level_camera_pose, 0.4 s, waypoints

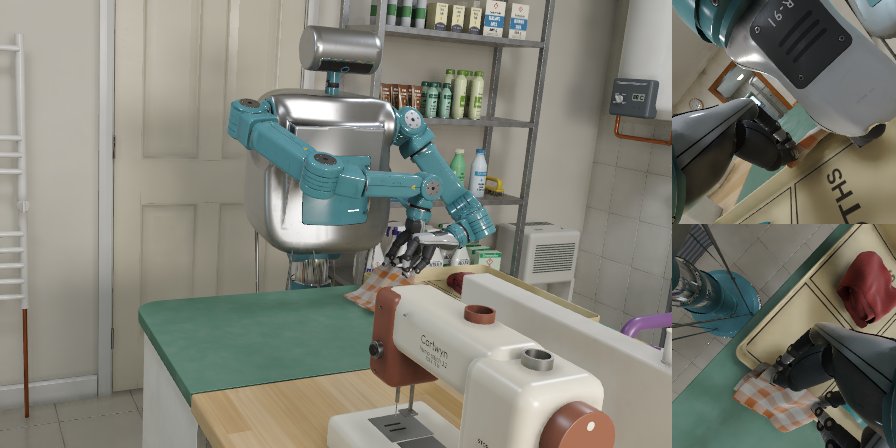R 174 481 1748, -67 66 -34, 59 75 30, 1, tips 14 35 126, 22 50 126, 4 52 126. L 210 471 1665, -45 87 -22, 77 50 39, 0, tips 16 -35 124, 21 -48 125, 5 -50 125. Base. Camera 1417, 2 21 98, 100 -7 0
R543620687433566466559575530001t500500500i500500500m500500500 L553618666455587478577550539000t500500500i500500500m500500500 B500500500

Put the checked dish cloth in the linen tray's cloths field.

R543620687433566466559575530000t502517495i498492497m500496498 L552618666455587478577550539000t501484494i499510496m500504498 B497579501
